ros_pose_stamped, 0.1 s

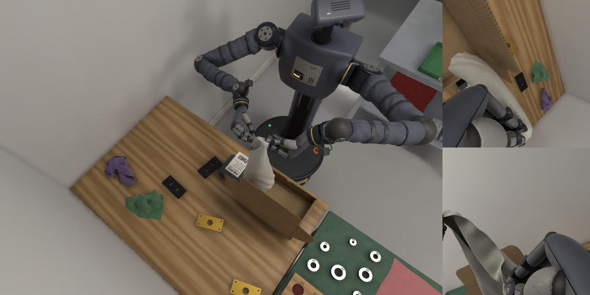R 523 -25 368, 31 92 -24, 94 -26 20, 0, tips 13 42 125, 18 50 125, 5 48 126, -13 47 121, -27 49 110. L 577 64 505, 23 -97 -6, -39 -15 91, 0, tips 13 -45 125, 21 -51 126, 3 -50 126, -12 -47 122, -28 -48 109. Base. Camera 1016 226 1386, -34 -29 -89, -56 82 -5
right_pose: {position: {x: 0.5235, y: -0.0246, z: 0.3681}, orientation: {x: -0.587, y: -0.522, z: -0.535, w: 0.309}}
right_gripper: {position: 0.0000}
right_thumb: {thumb_x: 0.0128, thumb_y: 0.0419, thumb_z: 0.1246}
right_index: {index_x: 0.0180, index_y: 0.0504, index_z: 0.1255}
right_middle: {middle_x: 0.0046, middle_y: 0.0475, middle_z: 0.1258}
right_ring: {ring_x: -0.0126, ring_y: 0.0472, ring_z: 0.1212}
right_little: {little_x: -0.0275, little_y: 0.0491, little_z: 0.1096}
left_pose: {position: {x: 0.5765, y: 0.0645, z: 0.5048}, orientation: {x: 0.724, y: -0.074, z: 0.222, w: 0.649}}
left_gripper: {position: 0.0000}
left_thumb: {thumb_x: 0.0127, thumb_y: -0.0455, thumb_z: 0.1247}
left_index: {index_x: 0.0210, index_y: -0.0515, index_z: 0.1260}
left_middle: {middle_x: 0.0031, middle_y: -0.0497, middle_z: 0.1262}
left_ring: {ring_x: -0.0124, ring_y: -0.0473, ring_z: 0.1218}
left_little: {little_x: -0.0279, little_y: -0.0485, little_z: 0.1092}
base: {forward: 0.0000, left: 0.0000, turn_left: 0.000}

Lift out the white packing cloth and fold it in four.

right_pose: {position: {x: 0.5257, y: -0.0283, z: 0.3733}, orientation: {x: -0.588, y: -0.533, z: -0.535, w: 0.290}}
right_gripper: {position: 0.0001}
right_thumb: {thumb_x: 0.0177, thumb_y: 0.0690, thumb_z: 0.1120}
right_index: {index_x: 0.0197, index_y: 0.0342, index_z: 0.1186}
right_middle: {middle_x: 0.0050, middle_y: 0.0393, middle_z: 0.1214}
right_ring: {ring_x: -0.0126, ring_y: 0.0471, ring_z: 0.1212}
right_little: {little_x: -0.0274, little_y: 0.0490, little_z: 0.1095}
left_pose: {position: {x: 0.5752, y: 0.0685, z: 0.5021}, orientation: {x: 0.729, y: -0.113, z: 0.263, w: 0.621}}
left_thumb: {thumb_x: 0.0184, thumb_y: -0.0727, thumb_z: 0.1127}
left_index: {index_x: 0.0193, index_y: -0.0329, index_z: 0.1178}
left_middle: {middle_x: 0.0050, middle_y: -0.0415, middle_z: 0.1216}
left_ring: {ring_x: -0.0124, ring_y: -0.0478, ring_z: 0.1217}
